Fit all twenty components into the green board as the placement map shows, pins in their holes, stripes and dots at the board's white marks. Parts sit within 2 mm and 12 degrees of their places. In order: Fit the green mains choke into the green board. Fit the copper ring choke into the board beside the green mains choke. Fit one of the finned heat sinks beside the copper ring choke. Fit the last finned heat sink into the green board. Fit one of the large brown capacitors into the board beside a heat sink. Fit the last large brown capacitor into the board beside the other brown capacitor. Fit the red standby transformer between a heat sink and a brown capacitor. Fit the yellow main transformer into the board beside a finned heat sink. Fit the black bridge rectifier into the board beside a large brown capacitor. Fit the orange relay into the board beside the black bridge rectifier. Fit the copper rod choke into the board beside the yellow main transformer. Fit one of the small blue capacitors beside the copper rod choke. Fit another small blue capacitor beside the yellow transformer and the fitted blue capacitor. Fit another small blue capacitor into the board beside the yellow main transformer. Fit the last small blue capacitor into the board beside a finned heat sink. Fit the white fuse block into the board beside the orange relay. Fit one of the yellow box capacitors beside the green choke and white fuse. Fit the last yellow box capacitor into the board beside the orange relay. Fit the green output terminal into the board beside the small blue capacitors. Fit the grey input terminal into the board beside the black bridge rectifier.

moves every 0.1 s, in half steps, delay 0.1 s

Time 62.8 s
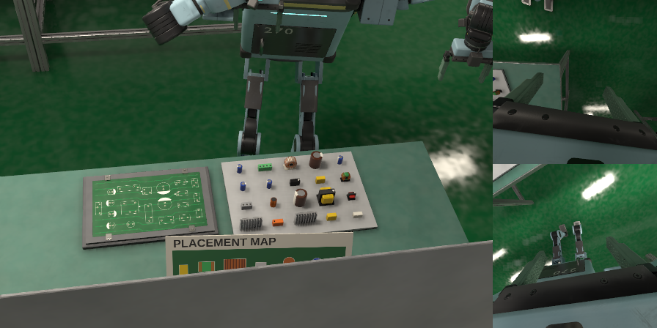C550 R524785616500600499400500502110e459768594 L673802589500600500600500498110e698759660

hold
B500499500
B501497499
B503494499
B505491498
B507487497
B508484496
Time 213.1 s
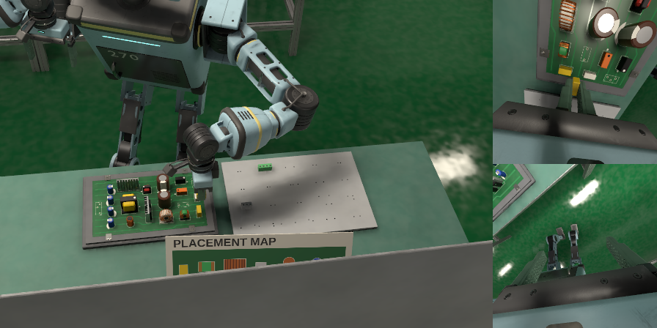C550 R384789575500600499402500519110e315767585 L482841503501600499485501599011e548797543

L450534504
L478526502
L494512500
hold
hold
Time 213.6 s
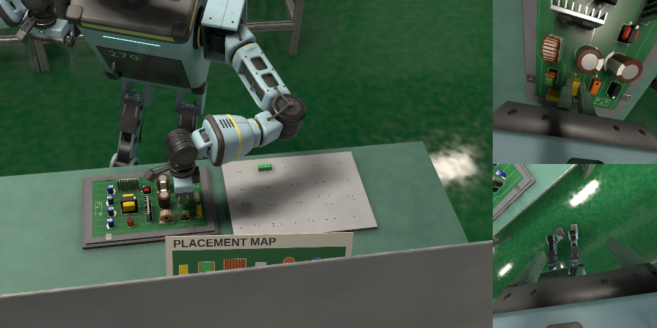C550 R384789575500600499402500519110e315767585 L475847504500600498485502599011e543800541

L500506500
L500514500
L500516500
L500512500
L500508500
L500508500
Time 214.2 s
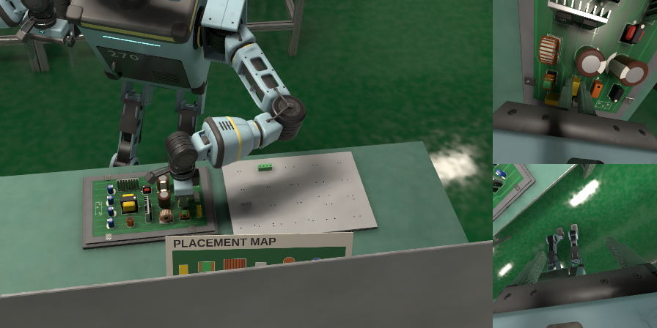C550 R384789575500600499402500519110e315767585 L475850503500600499485501599011e543802541

hold
hold
L500502500500500500515
hold
hold
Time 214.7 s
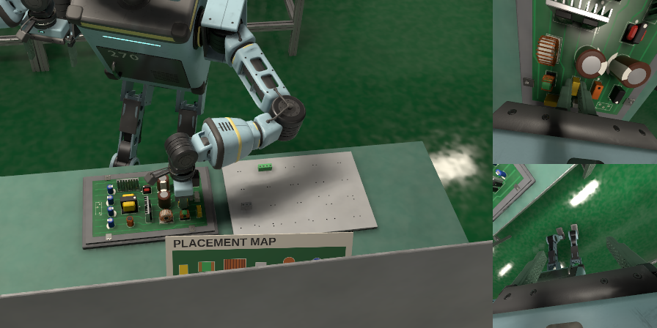C550 R384789575500600499402500519110e315767585 L475850504500600499485501599025e543802541

hold
L500496500
L500482500
L502464500
L511458507
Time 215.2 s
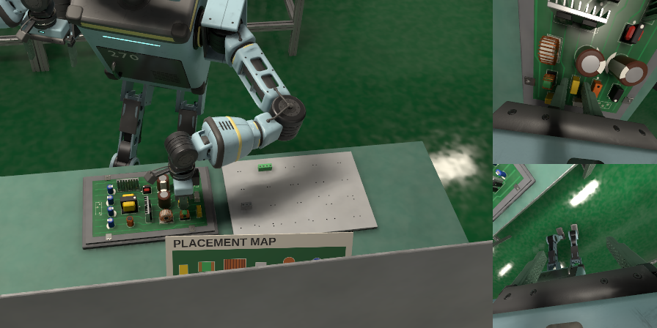C550 R384789575500600499402500519110e315767585 L475847503500600498485502599026e543800541

L525462516
L552476532
L576492547
L595500559
L601498567
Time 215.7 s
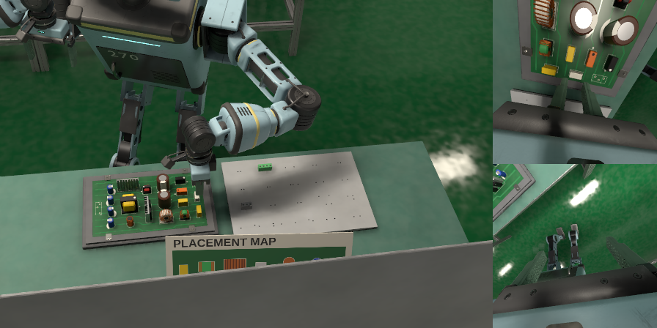C550 R384789575500600499402500519110e315767585 L491841513500600498485502599026e558797552

L607498570
L607500568
L607500568
L605500566
L595506561
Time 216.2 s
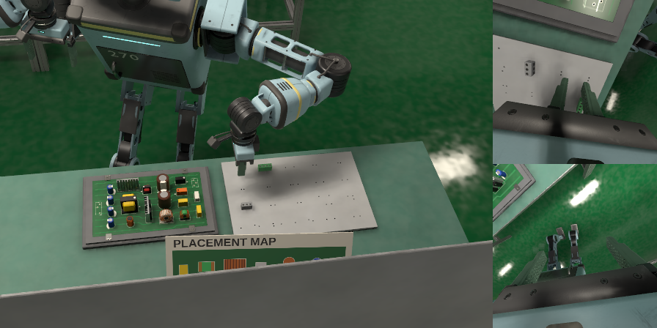C550 R384789575500600499402500519110e315767585 L520842532500600498485502599026e579789583

L578514548
L552522532
L529526518
L513518507
hold
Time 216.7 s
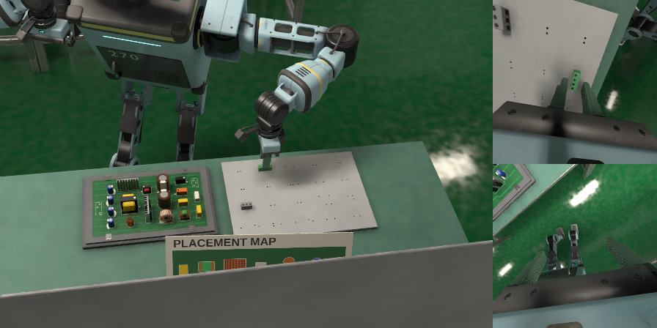C550 R384789575500600499402500519110e315767585 L532847540500600499485501599026e583784598

hold
hold
L498510500
L498520500
L500526500
L502524500
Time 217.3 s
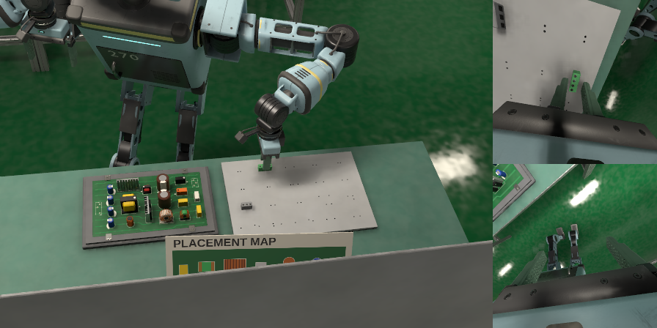C550 R384789575500600499402500519110e315767585 L532850540500600499485501599026e583784597

L500520500
L500512500
L500506500
hold
hold
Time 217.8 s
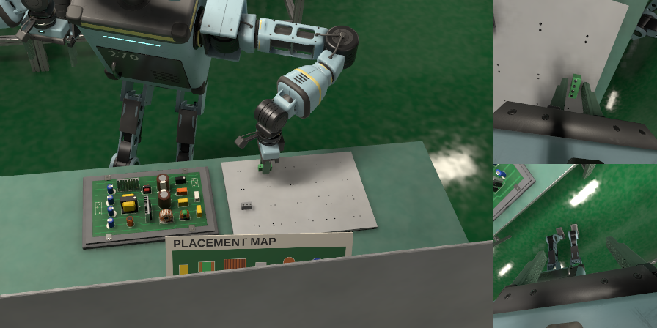C550 R384789575500600499402500519110e315767585 L532853540500600499485501599026e583784597

hold
L500500500500500500474
hold
hold
hold
L500490500
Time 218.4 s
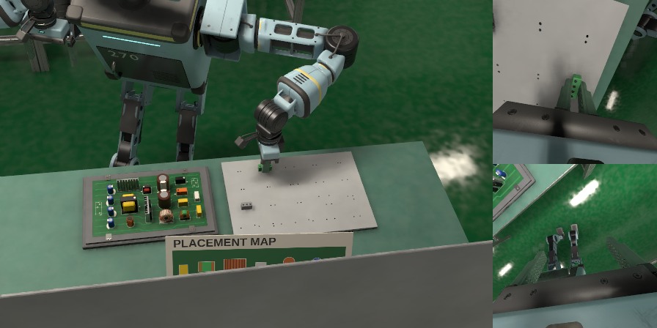C550 R384789575500600499402500519110e315767585 L532853540500600499485501599013e583784597

L498470500
L488446495500496500500
L469424488500488500500
L440424478500478500500
L409436467500466500500
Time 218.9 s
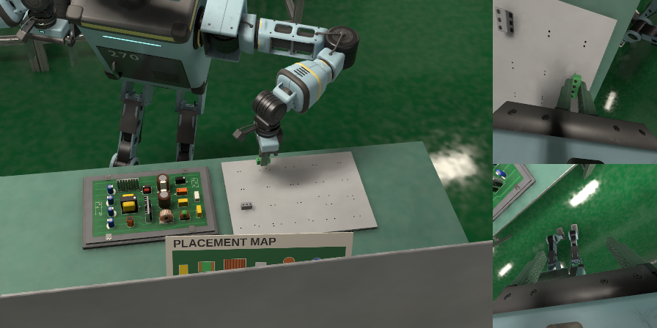C550 R384789575500600499402500519110e315767585 L528840538500600499478501598013e582786591

L391460458502458500500e452530371
L380484453502454500500e438526366
L376498453500452500500
L376502455500450500500
L374500453498450500500
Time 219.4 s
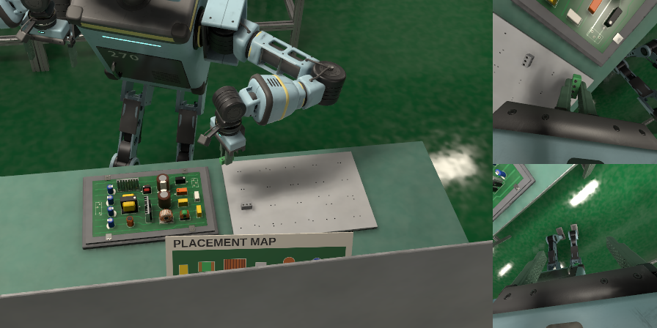C550 R384789575500600499402500519110e315767584 L498833527500600499442501581013e564793557

L376502455498450500500
L378502455498452500500
L378502455500452500500e391498432
L376502455498452502500e389476442
L378500455498452502500e388474452
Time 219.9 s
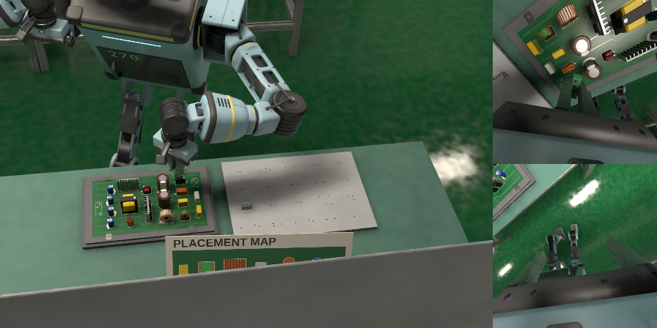C550 R384789575500600499402500519110e315767585 L464833515501600499412501547013e534794535

L378502455498450500500e381484461
L378502453498450500500
L382506454498454502500
L386514456498456502500
L405532463498462502500
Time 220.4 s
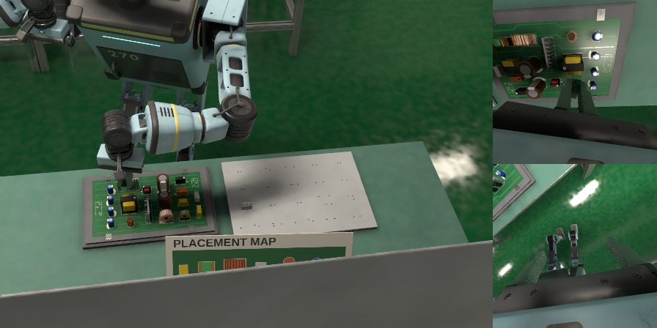C550 R384789575500600499402500519110e315767584 L431834503501600499400501504013e500791528

L430554473498470500500
L461560483498482500500
L485548491
L500532496498498502500
L502512498
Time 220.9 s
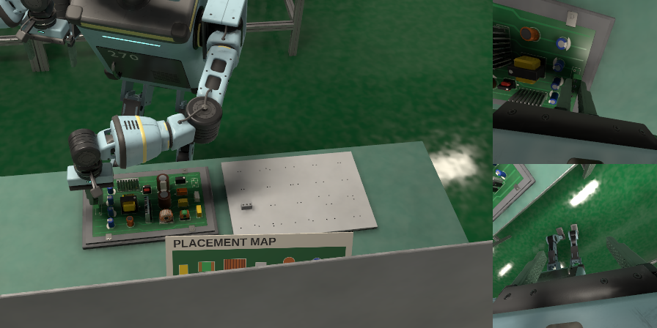C550 R384789575500600499402500519110e315767584 L418845498501600498401501485013e488796530

hold
hold
hold
L502510500502500500500
L502518500
L500518500
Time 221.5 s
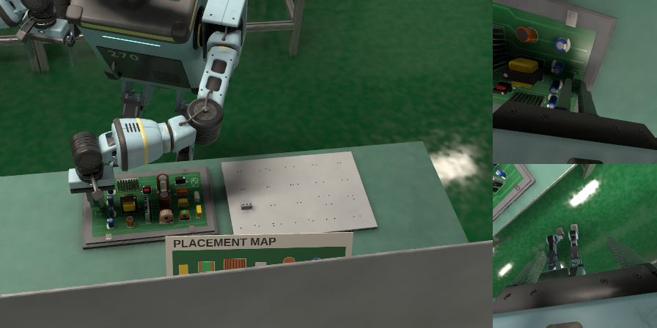C550 R384789575500600499402500519110e315767585 L418848498501600498401500485013e489798530

L500512500
L500510500
L500508500
hold
hold
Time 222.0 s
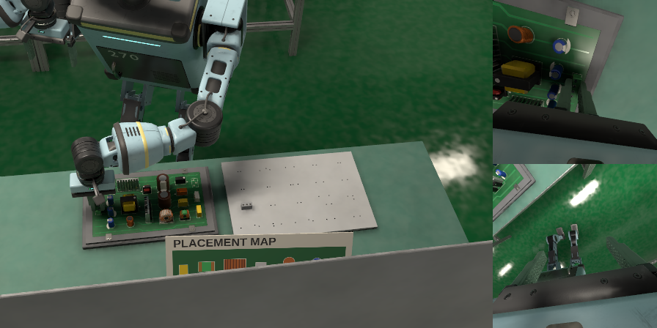C550 R384789575500600499402500519110e315767585 L418850498501600498401500485013e489799530

R500500500 L500504500500500500514
L500504500500500500513
hold
hold
L500490500
